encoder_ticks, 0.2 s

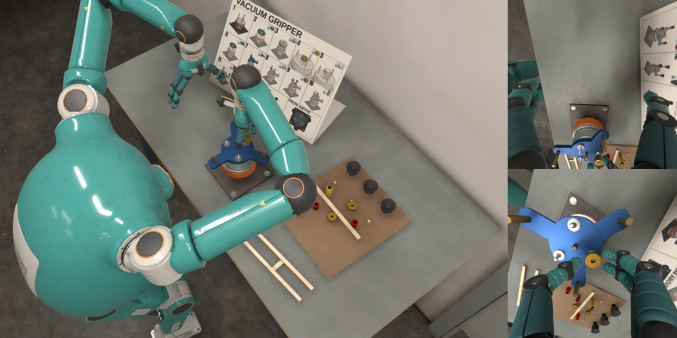R joints 121 41 -68 99 -75 97 -132, 430 9 157, 0 1 -100, 77 63 0, 30, tips 0 -24 145, 12 23 146, -12 23 147. L joints 126 85 -80 125 -65 91 73, 385 218 164, -1 0 -100, 100 9 -1, 126, tips 0 84 140, 12 -83 141, -12 -83 141. Torso joints 415. Base. Camera 63 -672 1284, 25 44 -86, 87 -50 0
3428,2514,1274,3177,1196,3155,542,30,0,-24,145,12,23,146,-12,23,147,3481,3019,1139,3473,1311,3086,2873,126,0,84,140,12,-83,141,-12,-83,141,415,0,0,2048

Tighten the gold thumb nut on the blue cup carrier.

3425,2511,1269,3173,1194,3156,465,30,0,-24,145,12,23,146,-12,22,146,3479,3018,1137,3473,1309,3085,2873,126,0,84,141,12,-82,142,-12,-83,142,415,0,0,2048
